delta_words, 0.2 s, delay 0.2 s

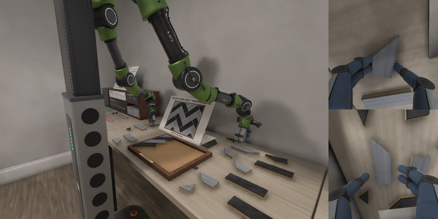R 451 370 831, -1 100 0, -80 -1 -60, 60, tips 0 -39 145, 12 39 146, -12 39 146. L -108 413 1306, -1 100 3, 34 3 -94, 43, tips 0 30 145, 12 -30 147, -12 -30 147. Base. Camera 1235, 0 21 98, 100 1 0

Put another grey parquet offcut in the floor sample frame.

R right 0 close 1t500500500i500500500m500500500 L up 5 tipaway 0 close 15t500490498i500506498m500508498 B500500500
